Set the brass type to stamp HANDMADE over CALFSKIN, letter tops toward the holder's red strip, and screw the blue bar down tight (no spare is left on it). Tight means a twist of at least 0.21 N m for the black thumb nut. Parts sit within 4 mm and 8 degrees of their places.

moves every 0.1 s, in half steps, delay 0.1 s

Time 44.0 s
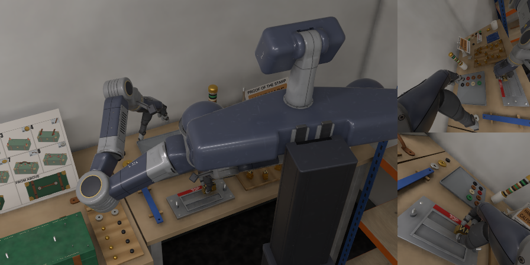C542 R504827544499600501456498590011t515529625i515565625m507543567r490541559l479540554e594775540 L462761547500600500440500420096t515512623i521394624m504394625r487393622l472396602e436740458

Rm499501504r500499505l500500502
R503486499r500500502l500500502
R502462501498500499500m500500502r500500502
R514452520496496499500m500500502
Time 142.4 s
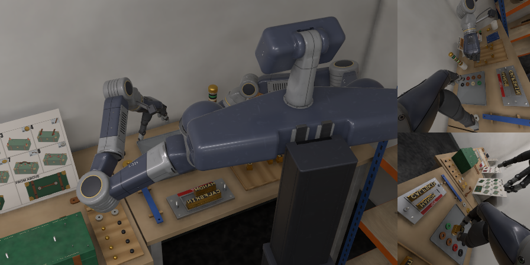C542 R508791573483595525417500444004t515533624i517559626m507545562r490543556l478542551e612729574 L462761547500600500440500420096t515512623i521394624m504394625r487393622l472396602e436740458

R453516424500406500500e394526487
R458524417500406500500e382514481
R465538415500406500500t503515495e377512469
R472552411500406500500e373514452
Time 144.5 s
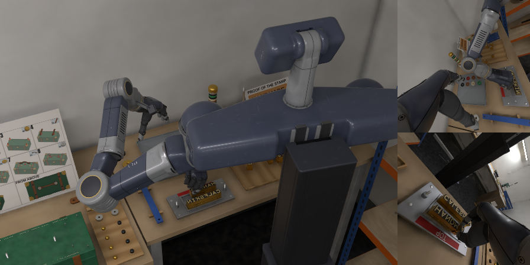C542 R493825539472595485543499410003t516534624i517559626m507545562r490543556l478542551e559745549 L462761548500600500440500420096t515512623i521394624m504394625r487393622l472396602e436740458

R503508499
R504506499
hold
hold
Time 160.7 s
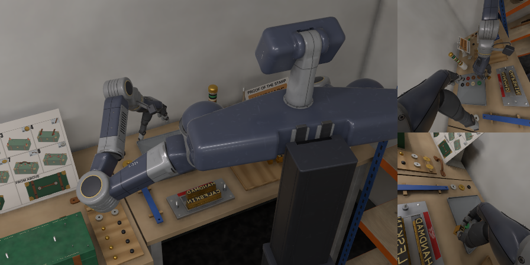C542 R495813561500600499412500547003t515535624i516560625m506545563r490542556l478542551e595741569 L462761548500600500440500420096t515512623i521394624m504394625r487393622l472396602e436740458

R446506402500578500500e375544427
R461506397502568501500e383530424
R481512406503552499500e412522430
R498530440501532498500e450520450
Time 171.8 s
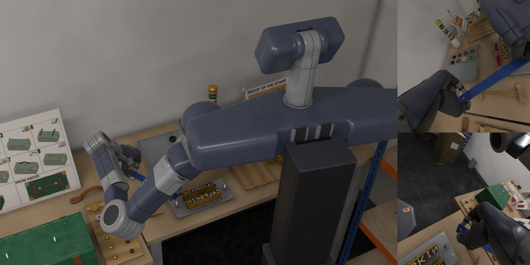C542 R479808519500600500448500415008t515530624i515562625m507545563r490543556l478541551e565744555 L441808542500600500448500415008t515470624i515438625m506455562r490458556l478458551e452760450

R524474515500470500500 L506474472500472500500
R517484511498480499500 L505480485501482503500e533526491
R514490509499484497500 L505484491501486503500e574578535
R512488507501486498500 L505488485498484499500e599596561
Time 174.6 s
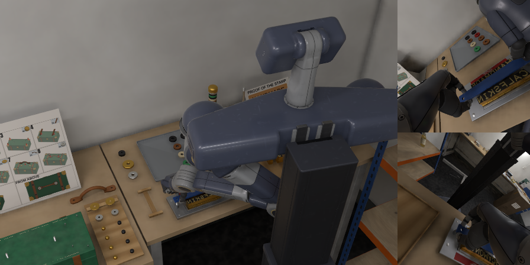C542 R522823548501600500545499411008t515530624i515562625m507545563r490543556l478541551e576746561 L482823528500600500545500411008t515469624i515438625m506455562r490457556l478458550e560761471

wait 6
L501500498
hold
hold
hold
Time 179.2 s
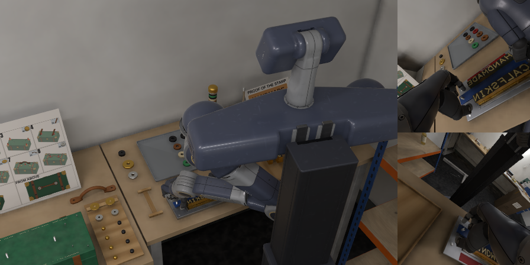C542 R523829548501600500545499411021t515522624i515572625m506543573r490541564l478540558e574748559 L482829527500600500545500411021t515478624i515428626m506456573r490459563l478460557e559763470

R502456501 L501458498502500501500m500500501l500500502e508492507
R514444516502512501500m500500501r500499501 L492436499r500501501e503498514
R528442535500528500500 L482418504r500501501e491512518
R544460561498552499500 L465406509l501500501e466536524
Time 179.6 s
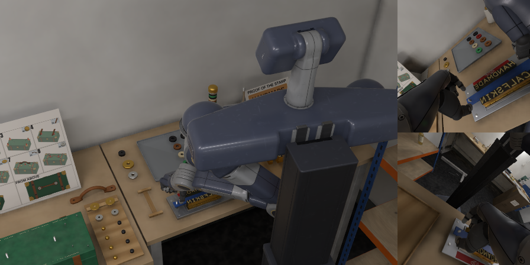C542 R524820550500600501539501408021t515522624i515572625m506543574r490540566l478539559e579746562 L480818528500600500545500411021t515478624i515428626m507456574r490459565l478460559e560762472

R556480582500574500500e606500523 L450402516e432562529
R557494584500582500500e610508512 L450402520500502500500e401580526
R552498574499580502500e602514501 L456404520501506498500e372584513
R541498557499570502500e584514492 L469418516501514498500e356574504
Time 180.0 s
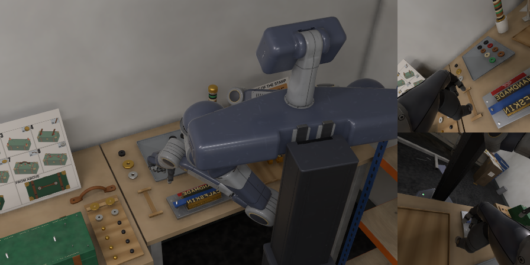C542 R535816568500600500486500401021t515522624i515572625m506543574r490540566l478539559e601745568 L471797532499600500544501410021t515478624i515428626m507456574r490459566l479460560e547773477

R528498540500552500500e558510491 L480440510500524500500e357556489
R520500528500540500500e541508491 L487458508500532500500e351540470
R518500526500536500500 L488464509501536498500
R520500526500536500500 L489464507501536498500
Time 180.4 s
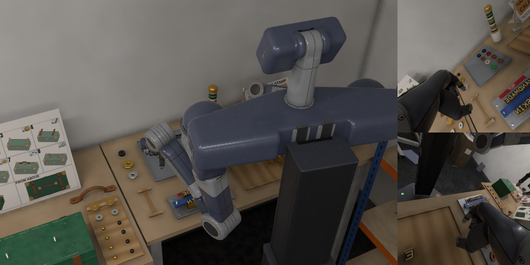C542 R541816577499600500450500414021t515522624i515572625m506543574r490540566l478539559e615748566 L466784535499600500526500403021t515478624i515428626m507456574r490459566l479460560e516786474

R523500532500544500500 L490460509501542498500
R527498537500554500500 L490452516501552498500
R531498543500560500500e555508477 L489446517501558498500
R536500549500570500500e559508472 L489436524503566499500
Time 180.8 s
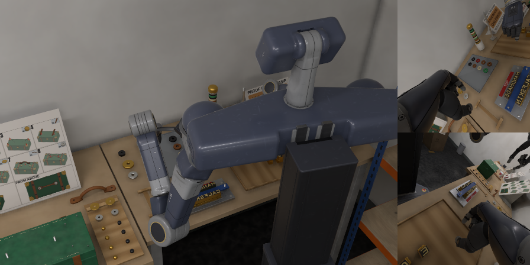C542 R546816584500600500422500437021t515522624i515572625m506543574r490540566l478539559e625751562 L464775537500600499491499400021t515478624i515428626m507456574r490459566l479460560e479782464

R541502557500582500500e562510463 L491428531503572499500e366414528
R544502561499588502500e559512460 L492438533503564499500e391412526
R543500562501590503500e552508461 L495460532503548499500e424428522
R544500561502590501500 L496480522503528499500e460458515
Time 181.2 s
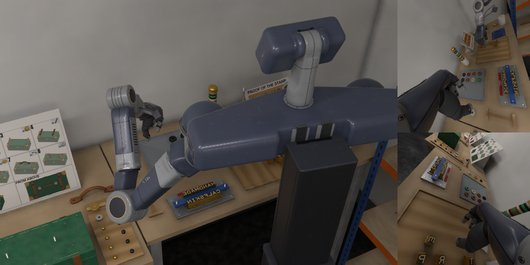C542 R555816597499600499400499494021t515522624i515572625m506543574r490540566l478539559e638752555 L462762544500600499446499416021t515478624i515428626m507456574r490459566l479460560e451765468

R544500561500590500500 Le487484506
R543500562500590500500
R545500563500590500500
R545502565500590500500
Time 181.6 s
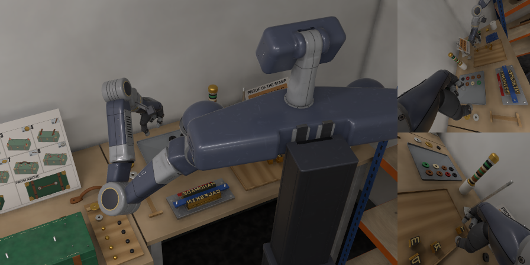C542 R564816611499600500419499558021t515522624i515572625m506543574r490540566l478539559e646752549 L461761546500600500439500421021t515478624i515428626m507456574r490459566l479460560e446759469

R547502570500592500500
R549504575501592498500
R554506579501592498500
R556508580501586498500e443506535
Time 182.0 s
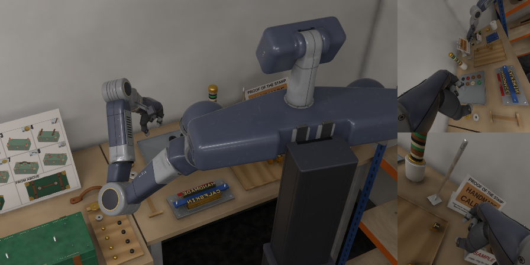C542 R575817627498600500474500596021t515522624i515572625m506543574r490540566l478539559e641759547 L461761546500600500439500420021t515478624i515428626m507456574r490459566l479460560e446759469

R554510579499578497500e441488545
R546516568501560498500e444484544 L503498499
R534524548501542498500
R522530527501524498500
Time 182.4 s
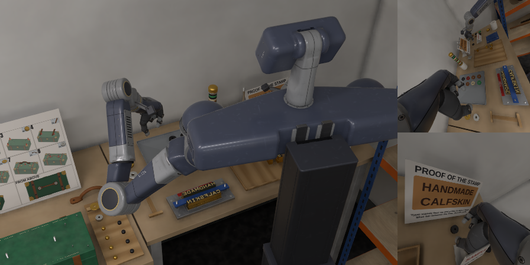C542 R585820644499600500524500597021t515522624i515572625m506543574r490540566l478539559e630758555 L461761546500600500439500420021t515478624i515428626m507456574r490459566l479460560e446759469

R508530507
R503522499500502500500
R501510496
hold
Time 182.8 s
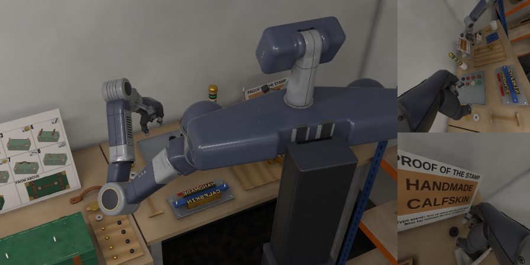C542 R587826646499600500531500595021t515522624i515572625m506543574r490540566l478539559e625758557 L461761546500600500439500420021t515478624i515428626m507456574r490459566l479460560e446759469

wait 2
Rt500498501i499503501
Rt500490502i499512502
Rt500478502i499522501
Rt500471499i500525499
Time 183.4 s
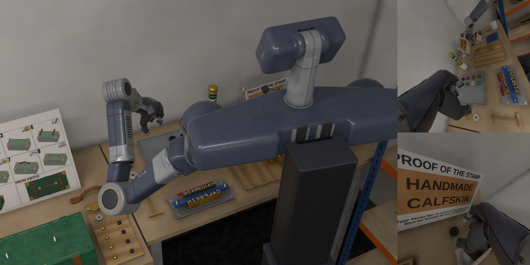C542 R587826646499600500531500595026t515519625i515576626m506543574r490540566l478539559e625758557 L461761546500600500440500420021t515478624i515428626m507456574r490459566l479460560e446759469

Rt501476497i501522497
hold
Rt500494498
hold
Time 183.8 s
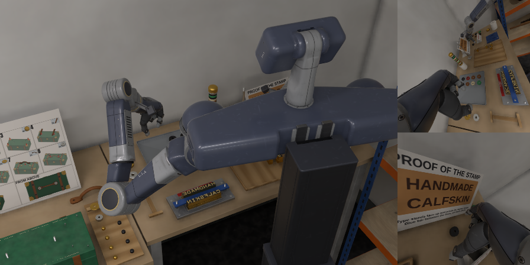C542 R587826646499600500531500595069t515490624i515604624m506543574r490540566l478539559e625758557 L461761546500600500440500420021t515478624i515428626m507456574r490459566l479460560e446759469

hold
hold
hold
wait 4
R501508498501500498500t500513501i500493501
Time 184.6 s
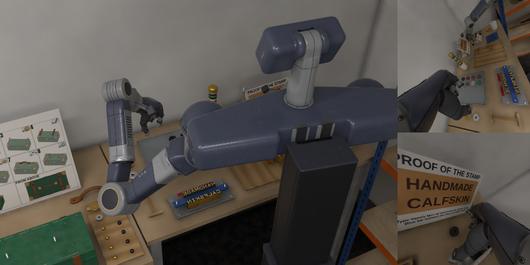C542 R587826646499600500531500595071t515488623i515604624m506543574r490540566l478539559e625758557 L461761546500600500440500420021t515478624i515428626m507456574r490459566l479460560e446759469

R501516498t500517500i500488501
R501522498t500516497i500488501
R501522498t500512490i500493499
R501522498498500499500t501512484i500492490
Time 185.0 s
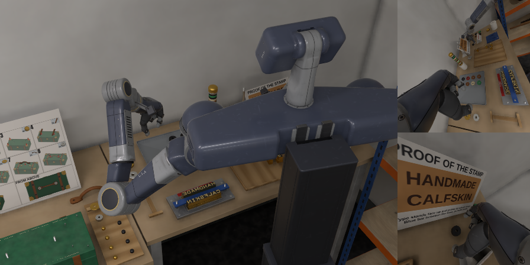C542 R587830646500600500531500595047t515505622i515591626m506543574r490540566l478539559e623759557 L461761546500600500440500420021t515478624i515428626m507456574r490459566l479460560e446759469

R501524498t501510486i500490485
R501528498t500508491i500489483
R501530498t500504497i501491490
R501524498t500503499i500497496
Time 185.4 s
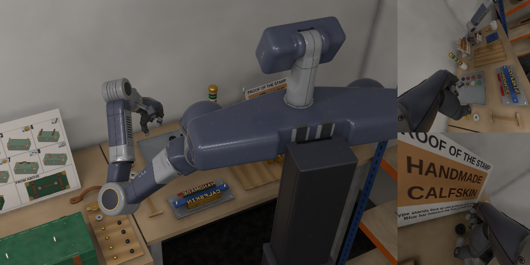C542 R587836646500600499531501595028t516517607i516578610m506543574r490540566l478539559e620759557 L461761546500600500440500420021t515478624i515428626m507456574r490459566l479460560e446759469

R501516498i500497499
R501508498t500502500i500498499
Rt500504500i501495499m500500498r500501498l501500499
Rt500507499i501493498m500500497r500500497l501500497
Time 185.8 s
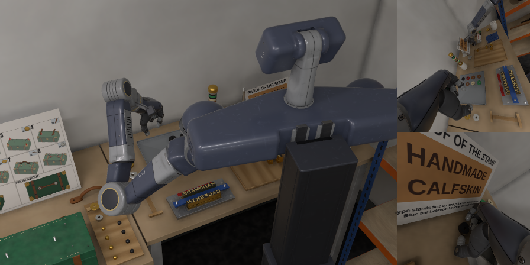C542 R587839646500600500531500595024t516520606i516574607m506543574r490540566l478539559e617760557 L461761546500600500439500420021t515478624i515428626m507456574r490459566l479460560e446759469

Rt501508498i501492498m500500497
Rt501498500i500503501m500500502r500500502l500500501
Rt500495501i499505502r500500502l500500502
Rt500493501i499506502
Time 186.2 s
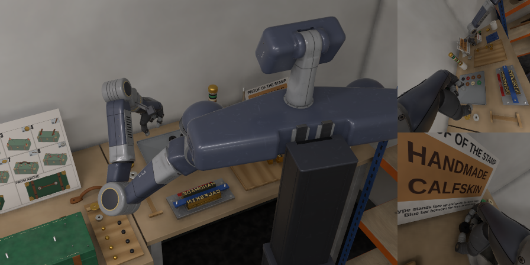C542 R586839646500600499531500595017t517524605i517570606m506543573r490540564l479539558e617760557 L461761546500600500439500420021t515478624i515428626m507456574r490459566l479460560e446759469

Rt500500501i500498502r500500501l500500501
Rt500504500i500496501
R504502499t500503500
Rt500505500i500495500
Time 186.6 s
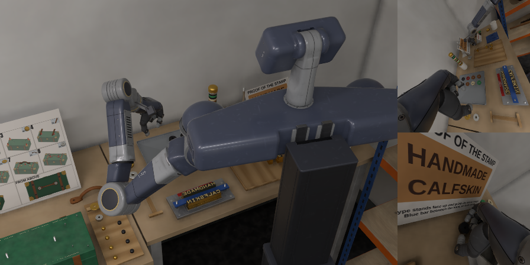C542 R587839646500600500531500595019t517523606i517569607m506543575r490540566l478539559e617760557 L461761546500600500440500420021t515478624i515428626m507456574r490459566l479460560e446759469

Ri500495500
hold
Rt500498500i500500501
Rt500500499i500498499m500500499r500500499
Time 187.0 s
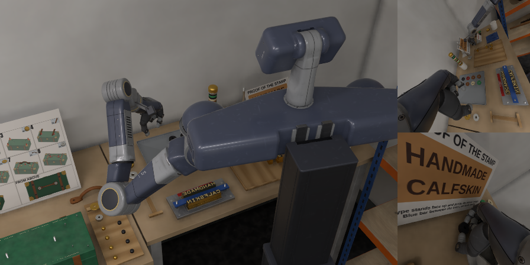C542 R587839646500600500531500595014t517526607i517566607m506543575r490540566l478539559e617760557 L461761546500600500439500420021t515478624i515428626m507456574r490459566l479460560e446759469

R501500496t501503499i501496499m500500497r500500497l501500497
R501484496
R501460496t501505499i501496499m500500497r500500497
R501430498i500495499m500500497r500500497l501500498e530486505
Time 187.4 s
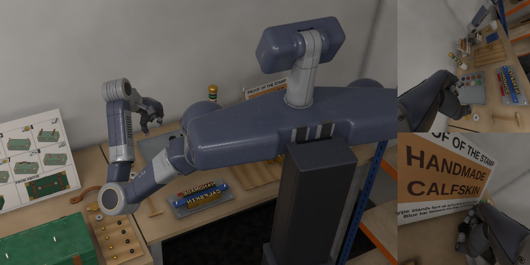C542 R587837646500600499531500595013t517526606i518565607m506543572r490540563l479539557e618760557 L461761546500600500439500420021t515478624i515428626m507456574r490459566l479460560e446759469

R498414493m500500497l501500498e536482507
R474430459m500500497r500500497l500500498e531498492
R446460421500500500500m500500497r500500497l500500498e519518477
R430480398e506530470
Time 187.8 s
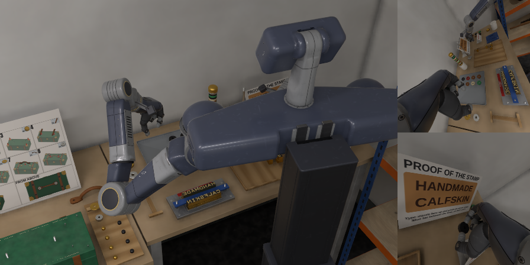C542 R583822640500600500531500595012t518527607i517565608m506544568r490540560l479539555e626758556 L461761546500600500439500420021t515478624i515428626m507456574r490459566l479460560e446759469

R428490393i501494497m500500497r500501497l500501498e498532471
R429496391e487530476
R428498393t499504498m500500497l500501498e480526478
R428498393498496499500e475524480
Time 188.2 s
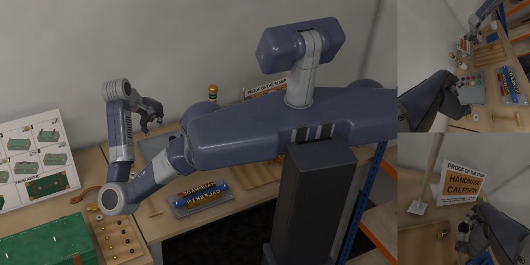C542 R567820618500600501531499595012t518527607i517565608m506544565r490541557l479540552e626765550 L461761546500600500440500420021t515478624i515428626m507456574r490459566l479460560e446759469

R429498391498492499500m500501498r500501499l500501499e474524482
R429500391498476499500e483520481
R428500393500460500500e495514483
R430500394500446500500r499502499e505508487
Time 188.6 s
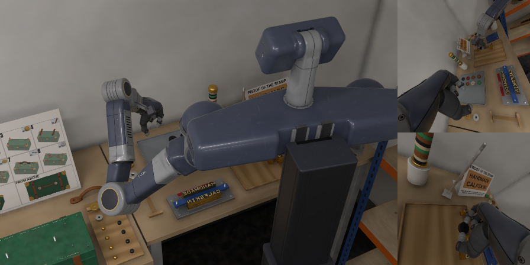C542 R552820595501600500519500598013t517527607i517565608m506544563r490541556l478541551e622770545 L461761546500600500439500420021t515478624i515428626m507456574r490459566l479460560e446759469

R432500395497438501500e506504494
R432500395497434501500e504498501
R431502396499434502500e495494509
R435504402499442502500e485496512
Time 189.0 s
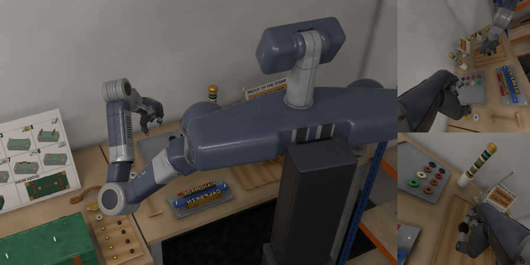C542 R536820572501600500473500596013t517527607i517565608m506545563r490543556l478541551e623771543 L461761546500600500439500420021t515478624i515428626m507456574r490459566l479460560e446759469

R441506411498452499500e474498512
R452512427498466499500e472502507
R465520445499478502500e477504500
R482528468499488502500
